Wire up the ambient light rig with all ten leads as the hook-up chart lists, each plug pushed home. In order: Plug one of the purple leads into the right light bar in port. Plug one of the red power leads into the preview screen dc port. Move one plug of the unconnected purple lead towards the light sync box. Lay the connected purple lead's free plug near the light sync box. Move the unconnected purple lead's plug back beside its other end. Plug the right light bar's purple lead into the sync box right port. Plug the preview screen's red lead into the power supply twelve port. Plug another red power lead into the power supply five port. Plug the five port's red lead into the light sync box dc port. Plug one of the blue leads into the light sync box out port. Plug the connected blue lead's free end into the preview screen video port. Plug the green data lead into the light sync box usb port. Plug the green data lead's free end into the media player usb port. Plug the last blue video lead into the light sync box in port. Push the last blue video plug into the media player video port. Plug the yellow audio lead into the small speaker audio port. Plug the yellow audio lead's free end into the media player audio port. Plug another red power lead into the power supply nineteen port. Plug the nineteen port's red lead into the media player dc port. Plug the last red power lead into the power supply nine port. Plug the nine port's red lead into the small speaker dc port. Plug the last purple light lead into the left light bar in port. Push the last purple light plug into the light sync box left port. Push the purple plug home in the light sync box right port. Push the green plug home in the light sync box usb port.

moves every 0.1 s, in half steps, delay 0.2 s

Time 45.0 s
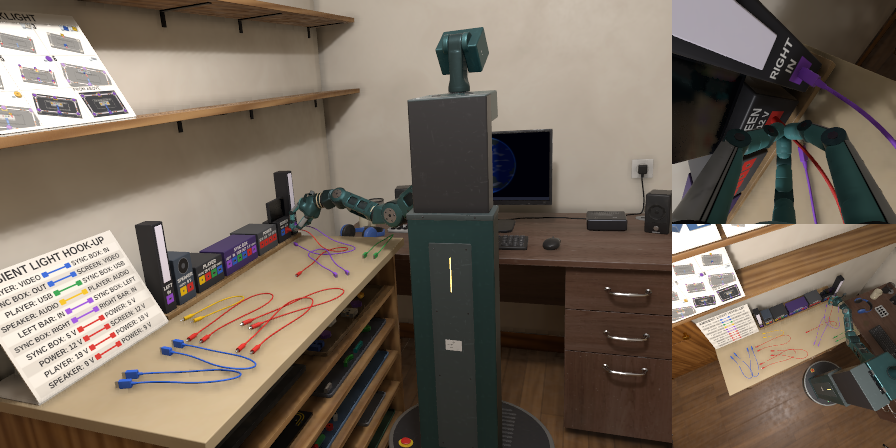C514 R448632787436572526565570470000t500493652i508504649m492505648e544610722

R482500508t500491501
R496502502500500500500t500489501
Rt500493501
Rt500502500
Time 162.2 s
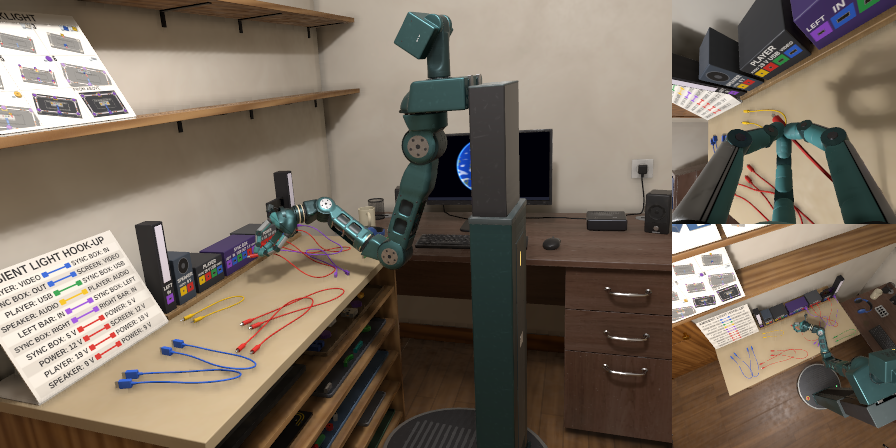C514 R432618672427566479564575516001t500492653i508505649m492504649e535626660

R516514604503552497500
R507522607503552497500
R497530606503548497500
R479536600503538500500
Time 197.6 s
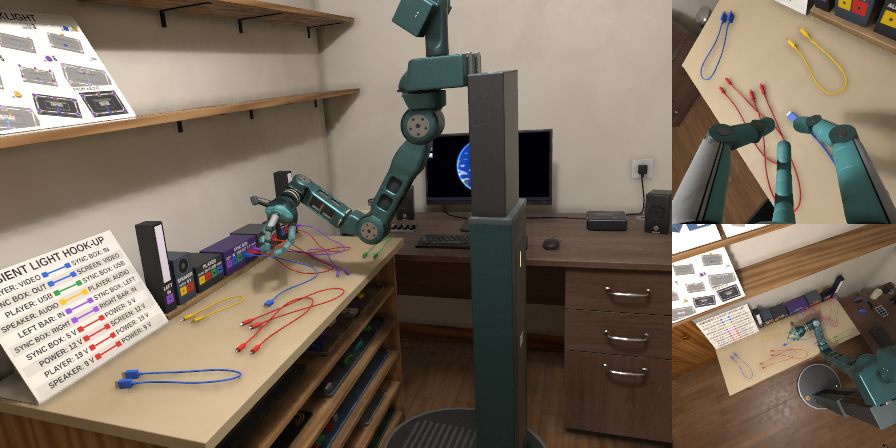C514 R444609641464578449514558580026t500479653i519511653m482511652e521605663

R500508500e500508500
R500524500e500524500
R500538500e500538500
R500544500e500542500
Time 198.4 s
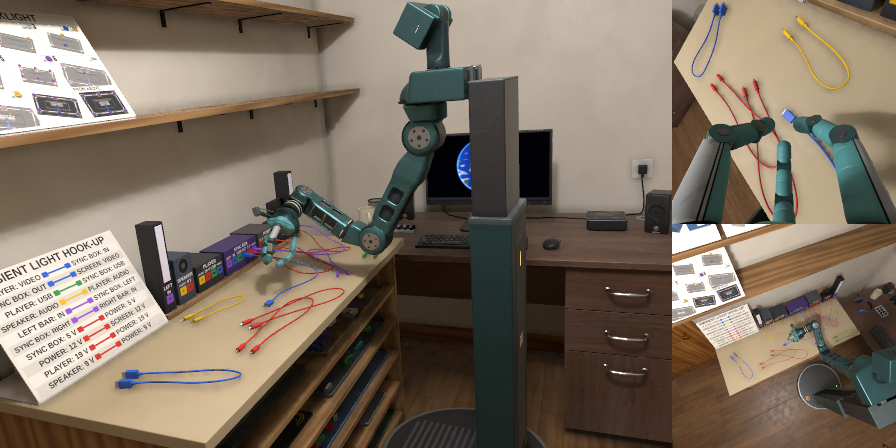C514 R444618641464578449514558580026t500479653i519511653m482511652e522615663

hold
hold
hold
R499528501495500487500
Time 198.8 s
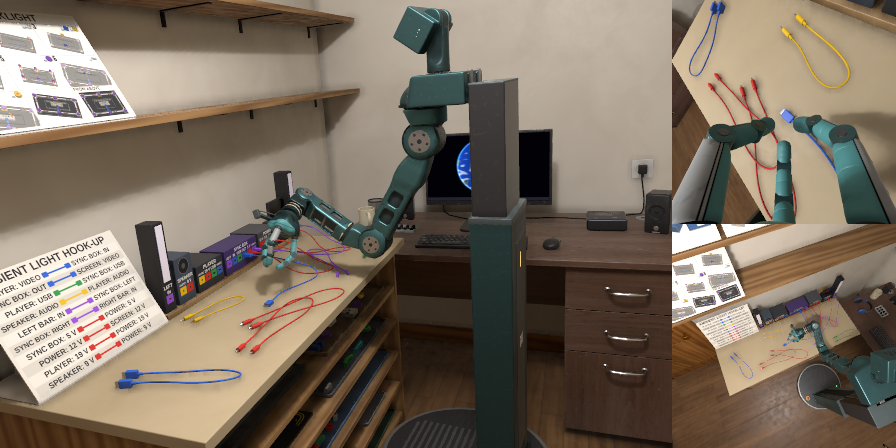C514 R444620641464578449514558580026t500479653i519511653m482511652e521616663

R499554501492502476500
R497560500489502474500
R496552496490500475500
R497530497495500485500
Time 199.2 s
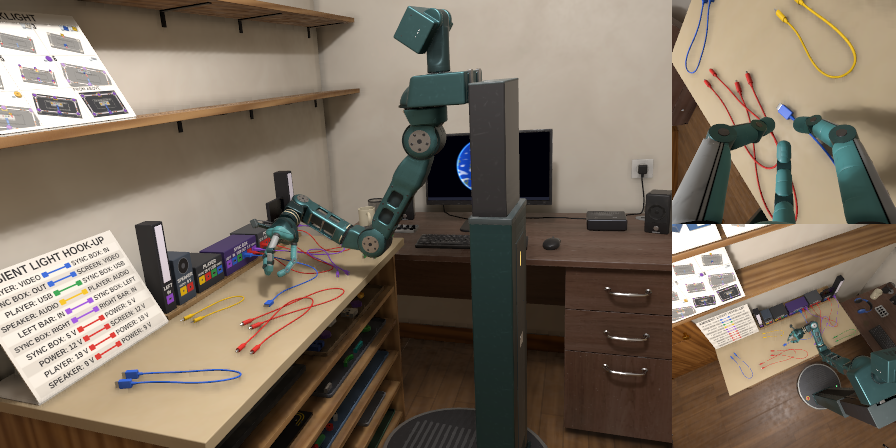C514 R444627641473580446521559578026t500479653i519511653m482511652e521616663

hold
R500500500500500500500
hold
hold
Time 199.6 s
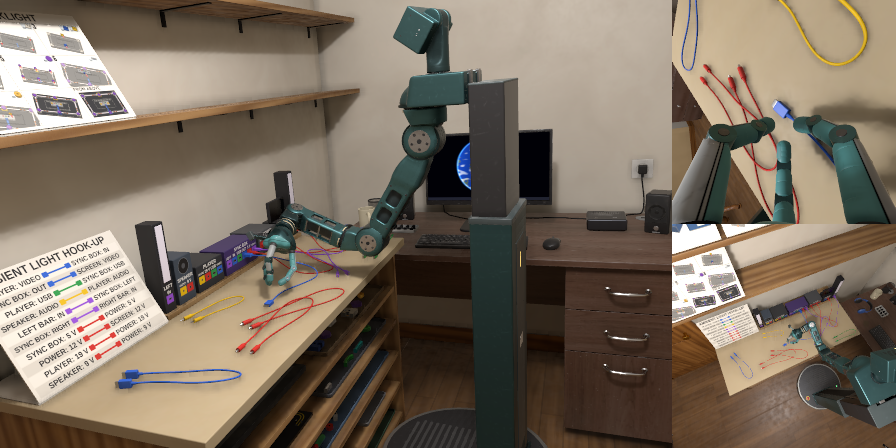C514 R444632641480580443527560575026t500479653i519511653m482511652e519615663

R492520482t500502500i498499500m502499500
R486540468t500505498i493496497m505497498
R487548469t500502500i498499500m502499500
R491542481
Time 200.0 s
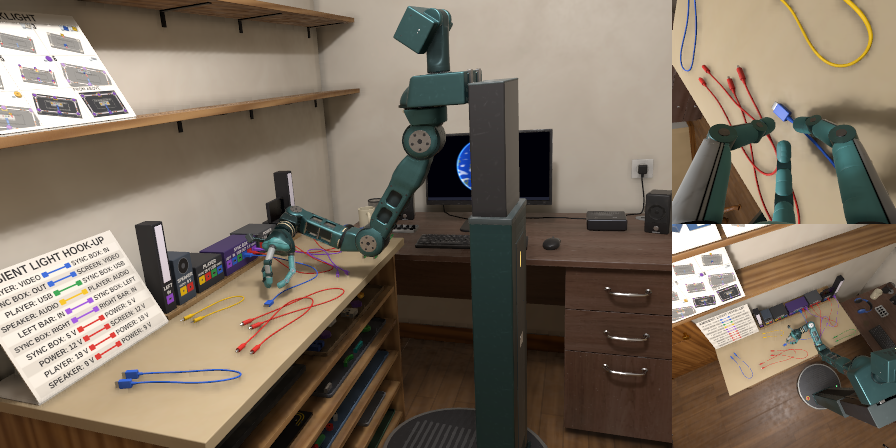C514 R443635638480580443526560575024t500480653i518510653m482510652e519615662

R497528492i502501501
R499514499
R499506501
hold
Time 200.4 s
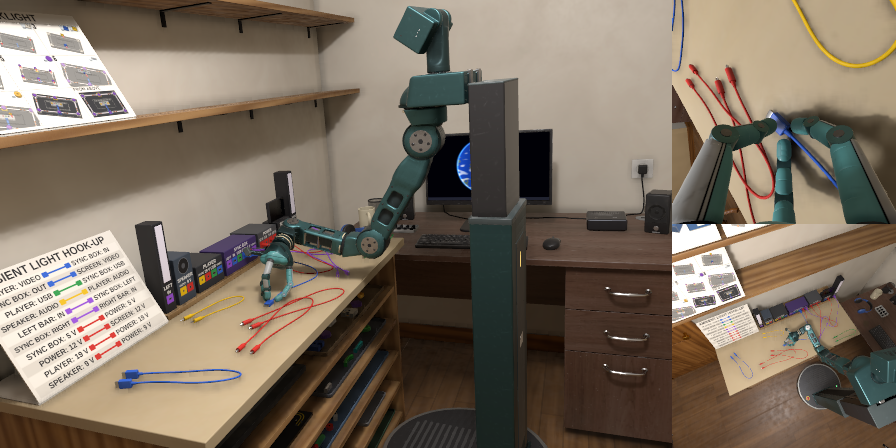C514 R441643635480580443526560575021t500481653i516509652m484509652e520615660

Rm499501501
Ri502501501
Ri492495500m508495500
Ri485491492m515491492
Rm513492492
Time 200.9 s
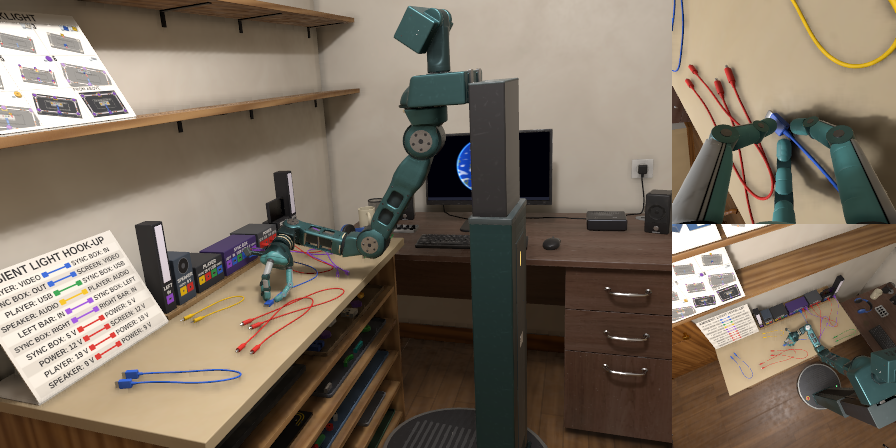C514 R441643635480580443526560575020t500481653i515509652m485509652e520615660

Rm509495493
hold
hold
hold
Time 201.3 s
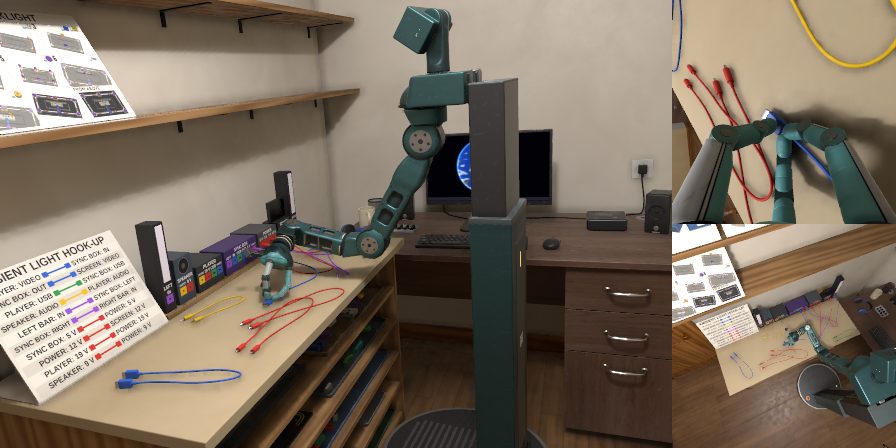C514 R441644635480580443526560576007t500481653i507504649m493504649e520615660

Ri493497496
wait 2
R501490499
R503476500
R501454499
R501440499500498500500
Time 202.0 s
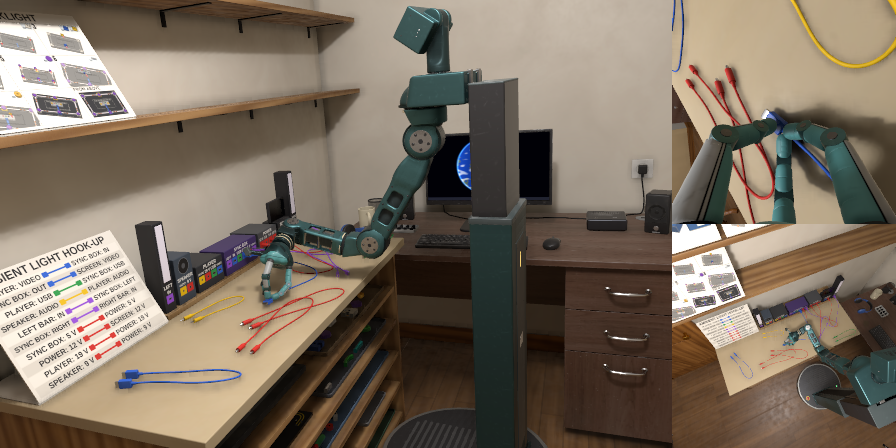C514 R441642635480580443526560575007t500481653i507504649m493504649e520615660

R501458499
hold
hold
R500500500
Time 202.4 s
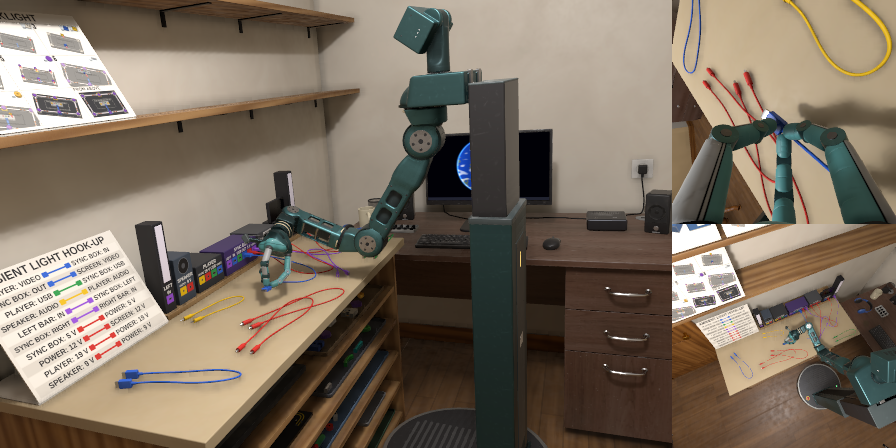C514 R442633634481580443526560576007t500481653i507504649m493504649e518614661

Rt500505500i489494494m511494494
Ri485492489m515492489
hold
hold
Rt500503499
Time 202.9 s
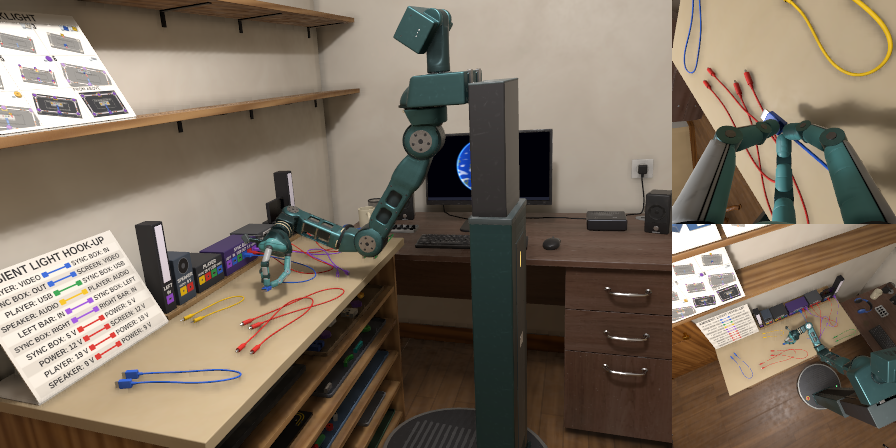C514 R442633634481580443526560576004t500485653i507504649m493504649e518614661

hold
Rt500504499
hold
hold
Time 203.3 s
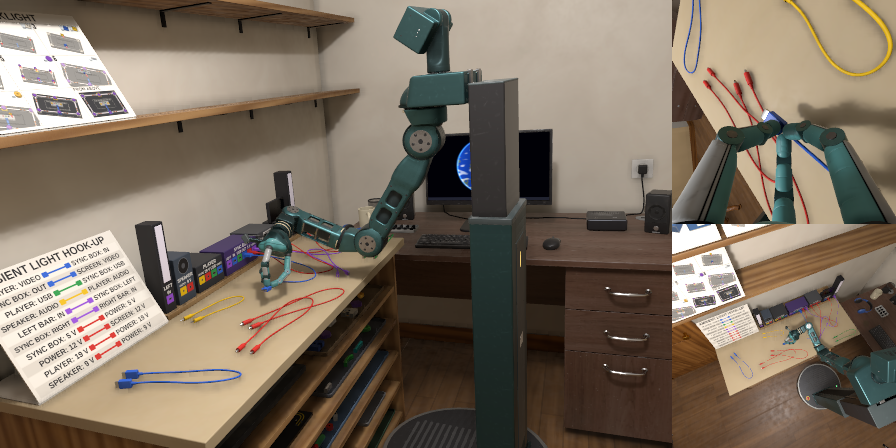C514 R442633634481580443526560576003t500486653i507504649m493504649e518614661

hold
R511480538505516515500
R523460578510534528500
R534452596510542531500
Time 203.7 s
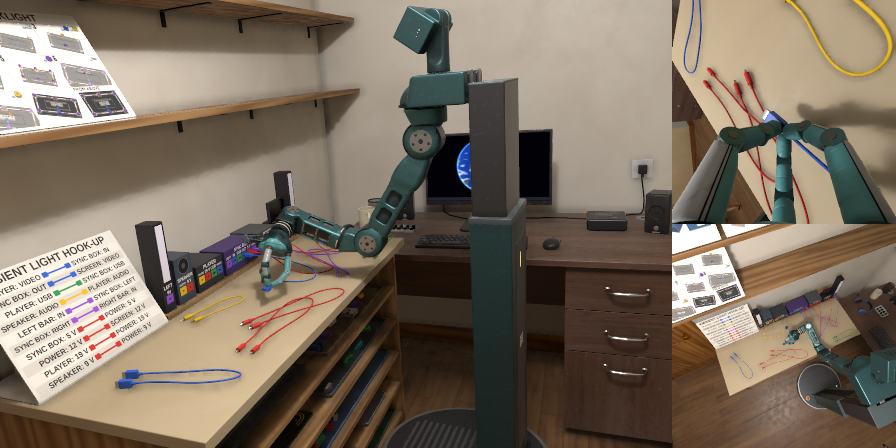C514 R442632635479580444526560576002t500487653i507504649m493504649e518614661

R536452596510544528500
R534456599508546524500
R532460601505548518500
R537464605502548515500
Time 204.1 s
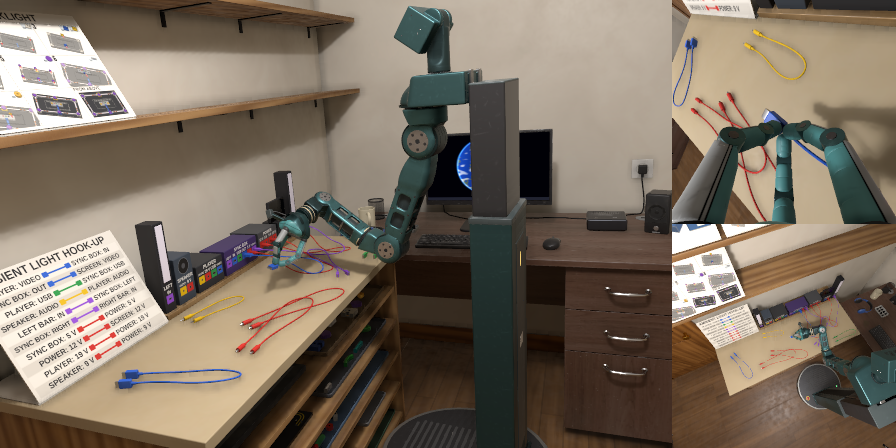C514 R448622656446575462536561570002t500487653i507504649m493504649e533621662

R541466609501550514500
R544470609499552513500
R545478607498552511500
R543484607495552512500
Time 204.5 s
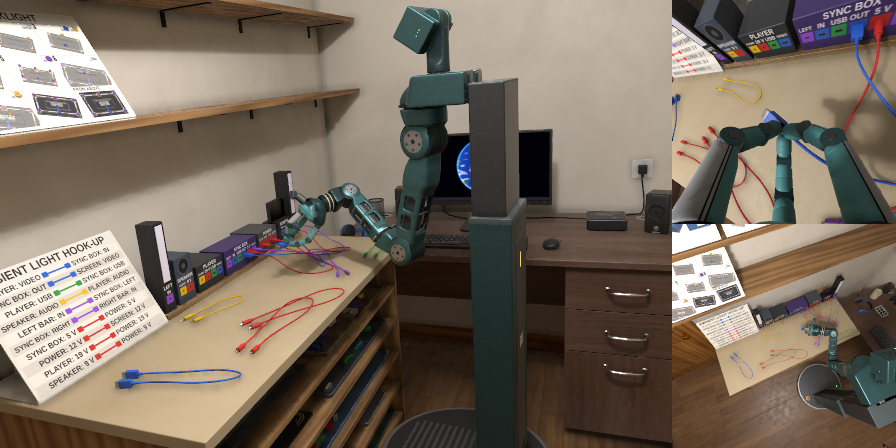C514 R456614680428568486552566555002t500487652i507504649m493504649e544624661

R541486612493552510500
R543494616492550509500
R540502619490548507500
R533508620489544506500
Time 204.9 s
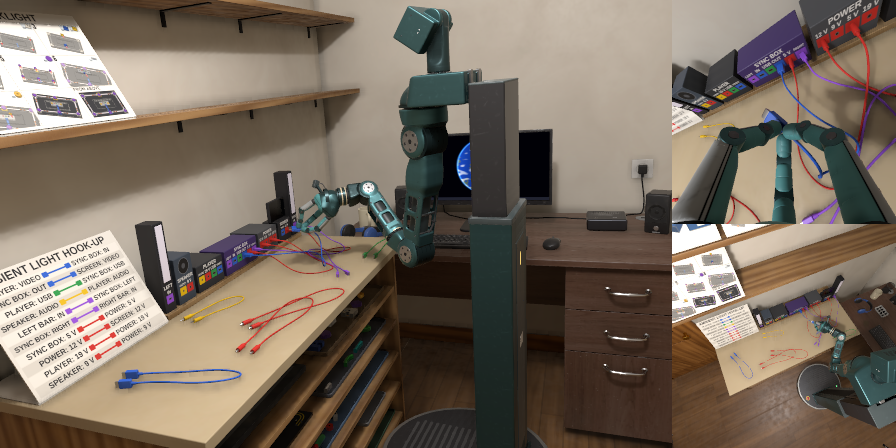C514 R465610705422562512562572529002t500487652i507504649m493504649e551625659

R525510624490540505500
R512514625490536505500
R500520627487532505500
R485522625485526502500
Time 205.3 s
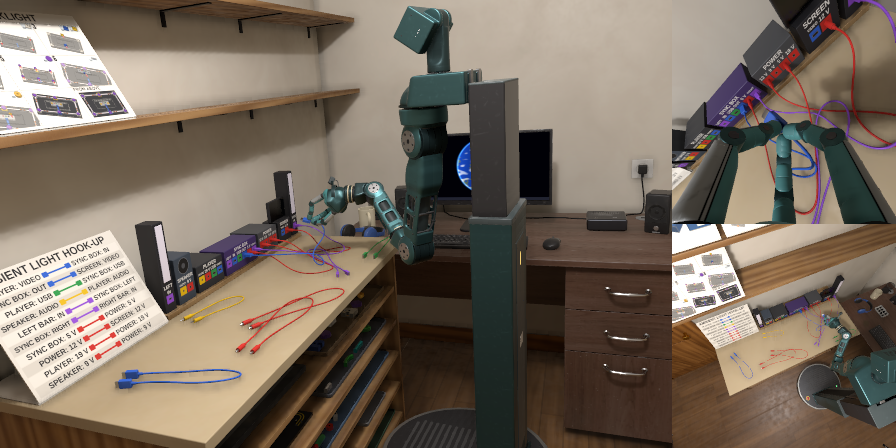C514 R472611731426560531564577504002t500487652i507504649m493504649e552625663

R472524619483520498500
R455530611481516497500
R440538603479512494500
R431546586473506488500
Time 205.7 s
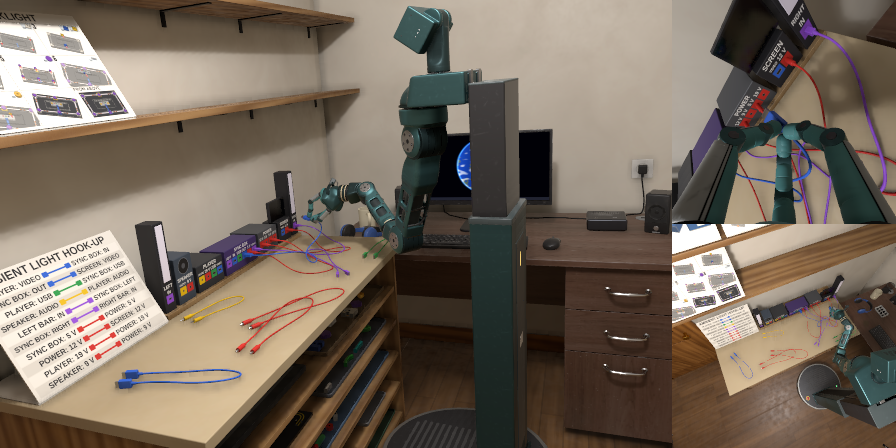C514 R469616758432564536562576483002t500487652i507504649m493504649e546620677

R429552568468500484500
R435550547468498481500
R443544526470496483500
R462526511478496488500
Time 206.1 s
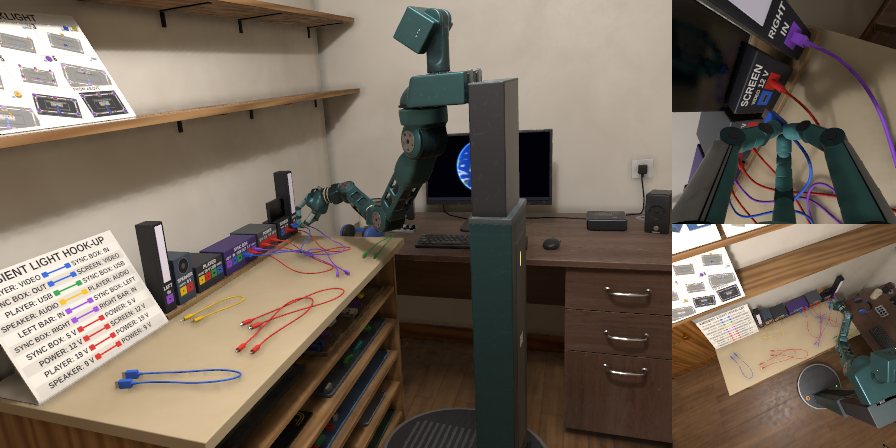C514 R455627775439576523568565466002t500487652i507504649m493504649e535607696

R483508501
hold
R499500499501500499500
R499500499
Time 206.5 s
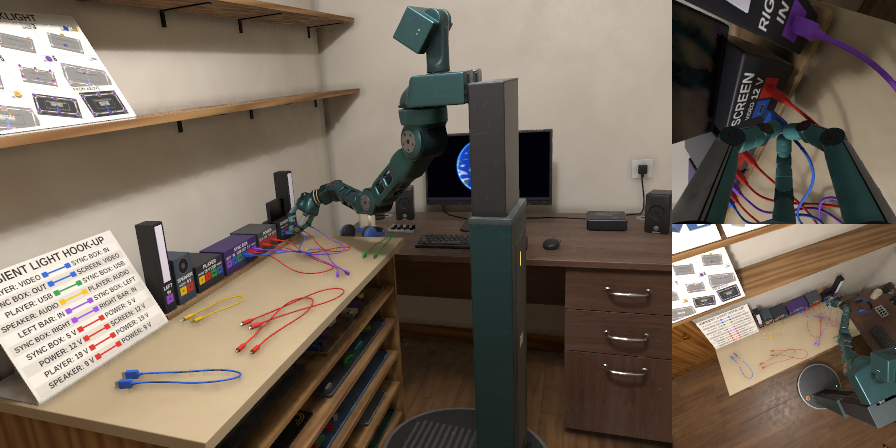C514 R449632777444582512573556460002t500488652i507504649m493504649e527594705

hold
hold
hold
R500500500503500500500
